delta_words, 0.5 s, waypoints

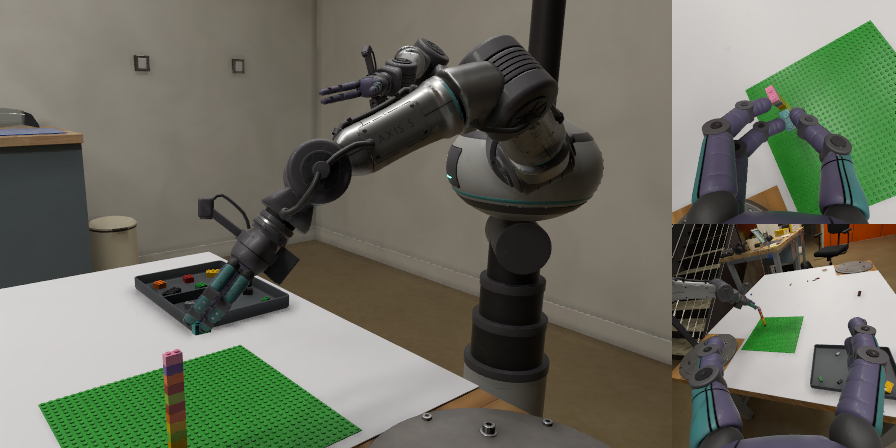R 21 14 985, -57 16 -81, -80 12 59, 83, tips 0 -50 96, 8 49 97, -8 49 97. L -122 211 503, -61 74 -29, -15 25 96, 7, tips 0 10 98, 8 -14 97, -8 -3 95. Camera 352, 0 23 97, 100 -1 0

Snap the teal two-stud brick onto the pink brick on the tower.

R up 1 L left 4 down 2 near 8 ccw 2 close 7t500493498i500500500m500513492
